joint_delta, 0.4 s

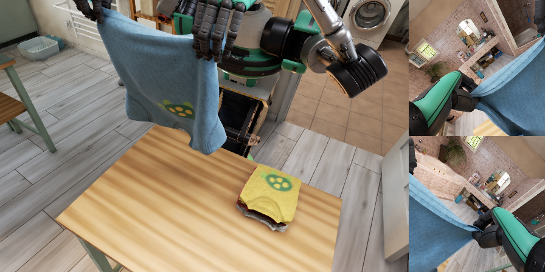R joints 146 47 -100 97 89 -72 45, 543 -152 553, 30 4 -95, 94 13 31, 0, tips 16 45 122, 22 57 126, 4 55 124, -12 50 122, -28 52 109. L joints 108 30 -51 96 59 -99 45, 541 86 542, 30 -5 -95, -94 13 -30, 0, tips 17 -48 121, 20 -60 126, 4 -56 124, -13 -53 122, -27 -55 110. Torso joints 245. Base. Camera 922 263 745, -65 -29 -70, -46 89 6

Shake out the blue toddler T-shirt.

R493620458729415527621500t501516492i498485494m500495498r500501500l500500500 L381598502724479506606500t501487494i500515494m500504498 B500500500
